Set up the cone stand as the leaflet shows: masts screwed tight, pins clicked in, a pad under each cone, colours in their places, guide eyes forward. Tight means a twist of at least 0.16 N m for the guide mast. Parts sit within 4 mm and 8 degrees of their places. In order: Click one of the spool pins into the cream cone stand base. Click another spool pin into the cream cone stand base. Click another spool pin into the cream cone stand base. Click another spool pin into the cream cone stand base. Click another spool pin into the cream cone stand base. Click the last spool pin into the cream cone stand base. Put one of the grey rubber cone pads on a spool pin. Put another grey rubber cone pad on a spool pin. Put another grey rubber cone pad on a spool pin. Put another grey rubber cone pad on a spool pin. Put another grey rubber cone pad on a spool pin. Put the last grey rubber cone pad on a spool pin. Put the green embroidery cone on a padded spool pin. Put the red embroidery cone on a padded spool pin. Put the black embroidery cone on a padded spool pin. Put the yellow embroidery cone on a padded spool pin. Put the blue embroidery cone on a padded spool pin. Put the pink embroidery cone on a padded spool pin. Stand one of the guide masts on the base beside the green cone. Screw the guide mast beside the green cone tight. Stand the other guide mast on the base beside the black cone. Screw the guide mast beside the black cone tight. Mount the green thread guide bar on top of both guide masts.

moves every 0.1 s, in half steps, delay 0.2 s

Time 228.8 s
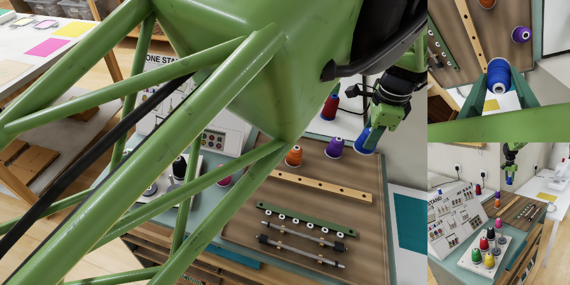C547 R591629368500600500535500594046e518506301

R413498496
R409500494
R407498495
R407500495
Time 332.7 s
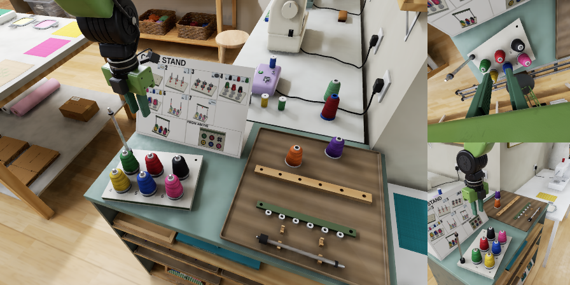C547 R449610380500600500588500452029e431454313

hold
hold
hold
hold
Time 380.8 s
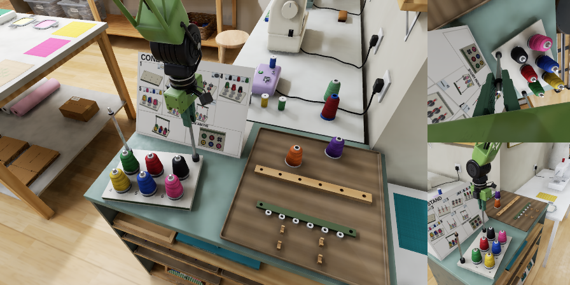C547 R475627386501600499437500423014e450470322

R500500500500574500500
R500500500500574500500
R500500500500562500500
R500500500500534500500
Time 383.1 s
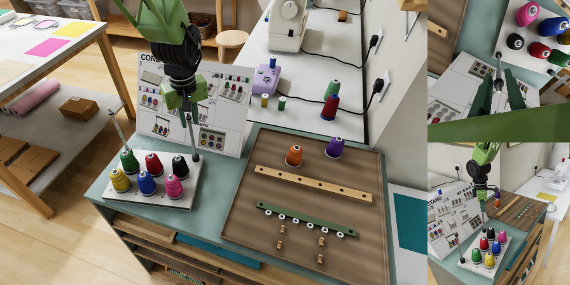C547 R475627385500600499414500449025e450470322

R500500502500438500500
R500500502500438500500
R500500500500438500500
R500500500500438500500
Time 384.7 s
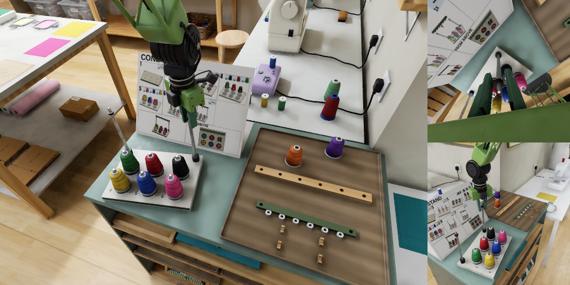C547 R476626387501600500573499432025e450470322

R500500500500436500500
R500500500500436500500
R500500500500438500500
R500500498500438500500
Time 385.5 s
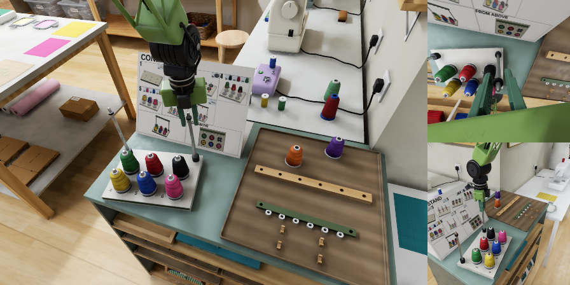C547 R475627387500600501598499517025e450470322

R500500500
hold
hold
hold
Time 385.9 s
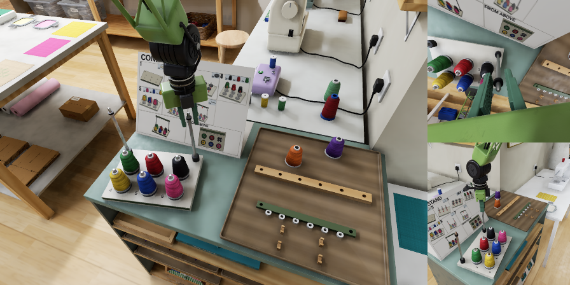C547 R475627387501600500597499525025e450470322

hold
R500500500500500500475
hold
hold
hold
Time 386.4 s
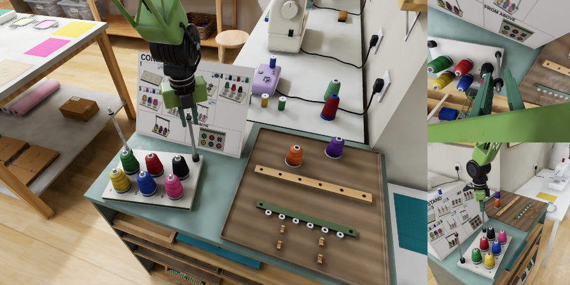C547 R475627387501600500597499525015e450470322

hold
hold
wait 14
R500500500500510500500
R500500500500538500500
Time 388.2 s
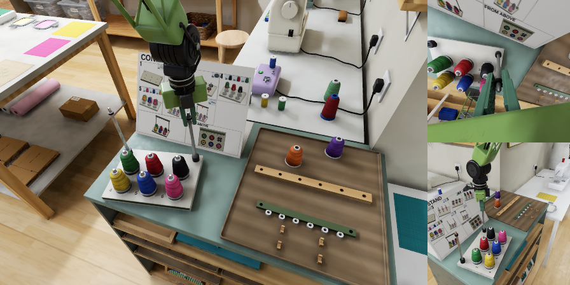C547 R475627387501600500597499525014e450470322

R500500500500564500500
R500500500500572500500
R500500500500572500500
R500500500500574500500
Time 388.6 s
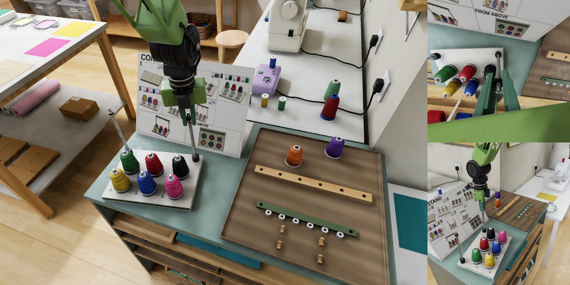C547 R475627387501600500600499492014e450470322

R500500500500574500500
R500500500500572498500
R500500500500572498500
R500500500500574500500
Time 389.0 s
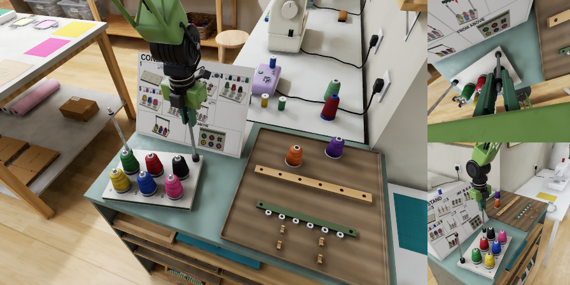C547 R476627387501600500582499442014e450471322

R500500500500574500500
R500500500500572498500
R500500500500572500500
R500500500500574500500
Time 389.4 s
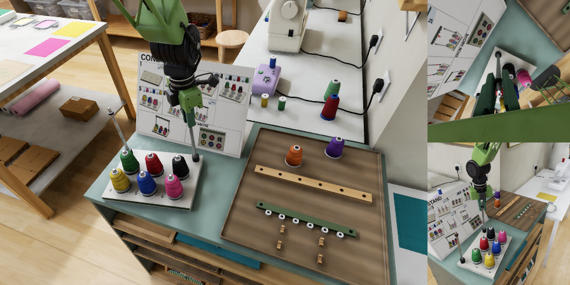C547 R476627386501600499540499408014e450471322

R500500502500574500500
R500500502500574500500
R500500500500572500500
R500500500500572498500
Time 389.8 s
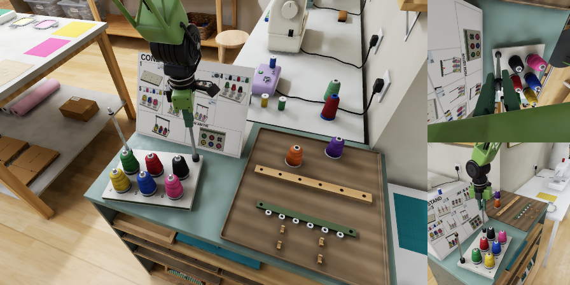C547 R476627386500600499486499401014e450471323

R500500500500574498500
R500500502500574500500
R500500502500572500500
R500500500500572498500
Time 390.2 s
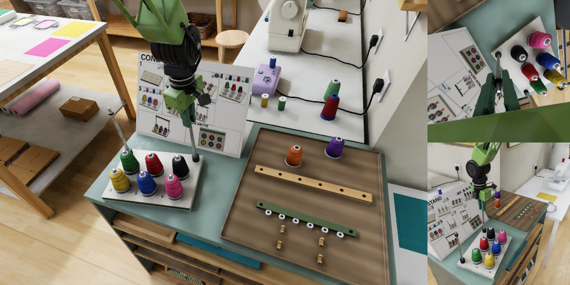C547 R475627386500600499437499422014e450471323

R500500500500574498500
R500500502500564500500
R500500502500538500500
hold
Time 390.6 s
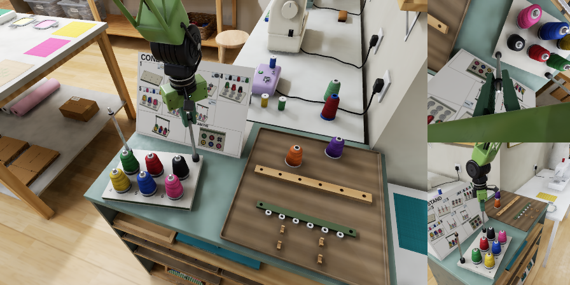C547 R475627386500600499406499465014e450471323

hold
R500500500500500500515
R500500500500500500510
hold
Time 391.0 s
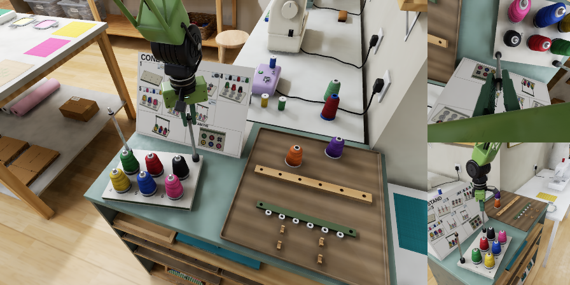C547 R475627386500600499403499476015e450471322

hold
hold
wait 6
R500500500500492500500
R500500500500470500500
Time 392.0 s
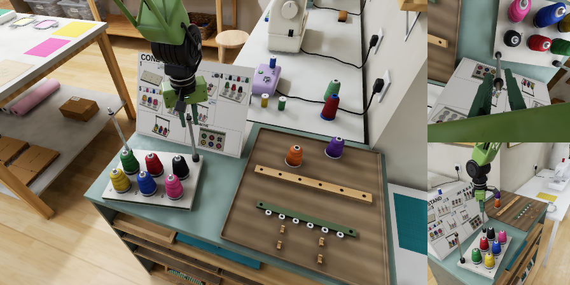C547 R475627386500600499403499476025e450471322

R500500500500448500500
R500500500500438500500
R500500500500438500500
R500500500500438500500
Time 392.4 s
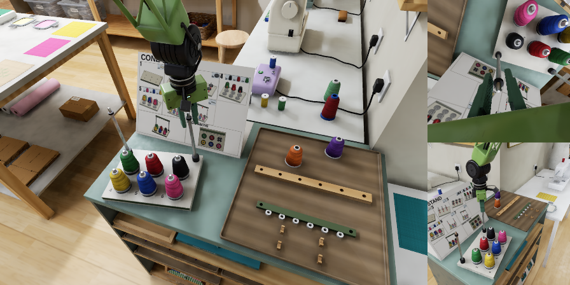C547 R475627386500600499416499446025e450471323

R500500500500438500500
R502500498500438500500
R502500498500438500500
R500500500500436500500
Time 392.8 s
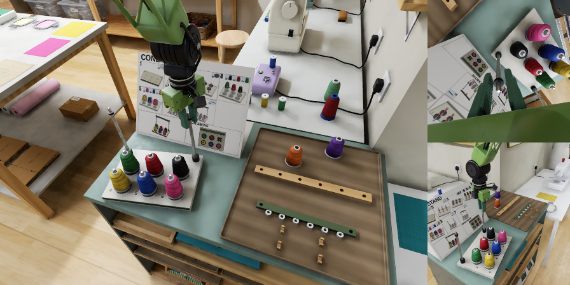C547 R475627386501600499449499414025e450471323

R500500500500436500500
R500500500498438500500
R500500500498438500500
R500500502500438500500
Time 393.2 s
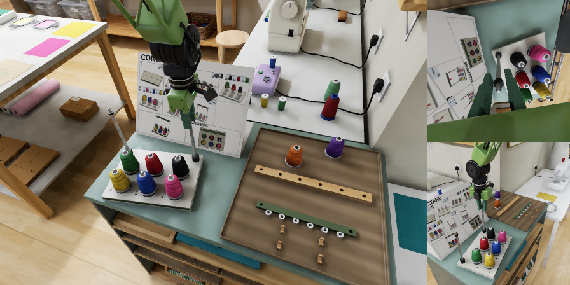C547 R476627386501600499488499401025e450471323

R500500500500438500500
R500500500500438500500
R500500500500438502500
R500500500500438502500
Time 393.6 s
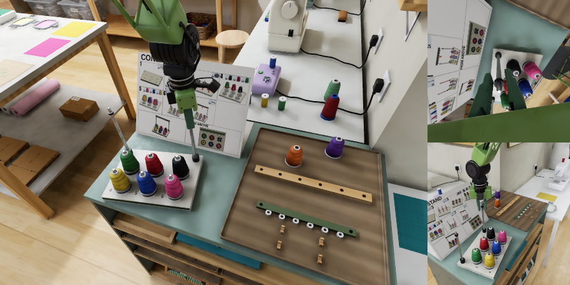C547 R476627386502600499533499406025e450471323

R500500500500438500500
R500500500500438500500
R500500500500438500500
R500500500500438500500
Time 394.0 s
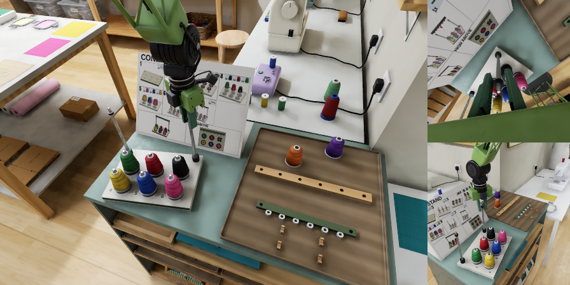C547 R476627387501600500576499435025e450471322

R500500500500438500500
R500500500500438500500
R500500500500438500500
R500500500500438500500
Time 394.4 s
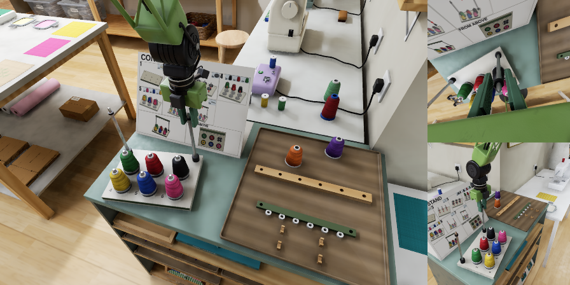C547 R476627387501600500595499470025e450470322

R500500500500438500500
R500500500500446500500
R500500500500468500500
hold
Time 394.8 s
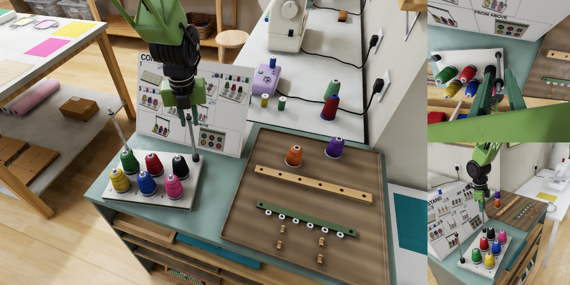C547 R475627387501600501598499520025e450470322

hold
hold
hold
hold
hold
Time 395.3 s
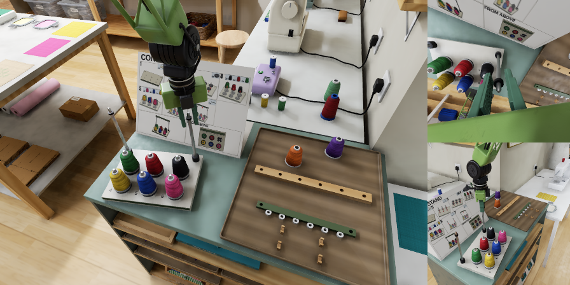C547 R475627387501600501597499524025e450470322

R500500500500500500475
hold
hold
hold
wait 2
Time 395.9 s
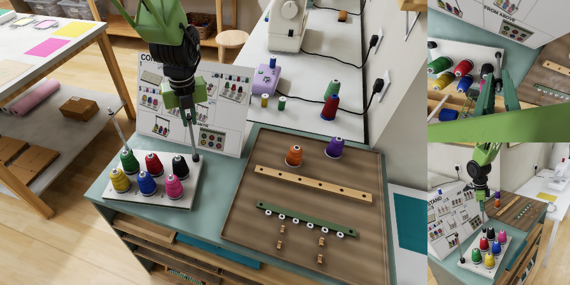C547 R475627387501600501597499524015e450470322

hold
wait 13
R500500500500508500500
R500500500500536500500
R500500500500562500500
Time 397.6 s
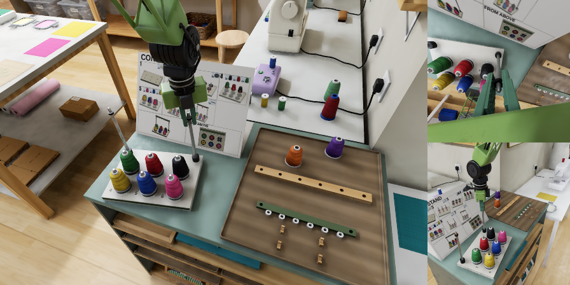C547 R475627387501600501598499522014e450470322

R500500500500572500500
R500500500500572500500
R500500500500572500500
R500500500500574500500
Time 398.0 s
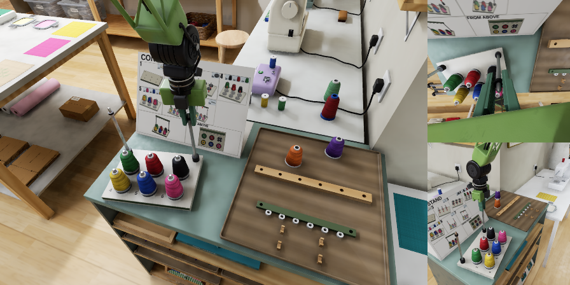C547 R476627387501600500596499474014e450470322

R500500500500574500500
R500500500500574500500
R500500500500572500500
R500500500500572500500
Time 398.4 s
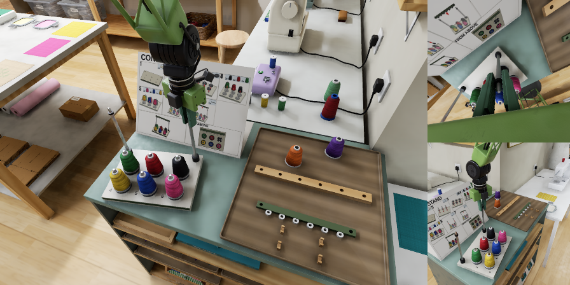C547 R476627387501600500563499423014e450471323

R500500500500574500500
R500500500500574500500
R500500500500572500500
R500500500500572500500
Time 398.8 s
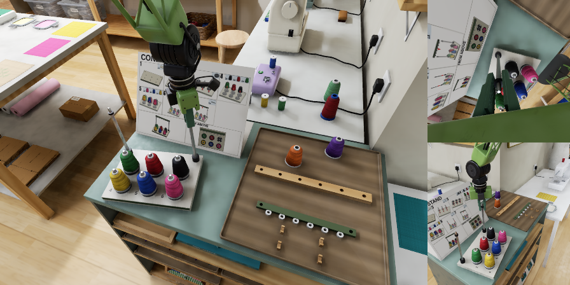C547 R476627386501600499521499402014e450471323

R500500500500574500500
R500500500500574500500
R500500500500574498500
R500500500500572498500
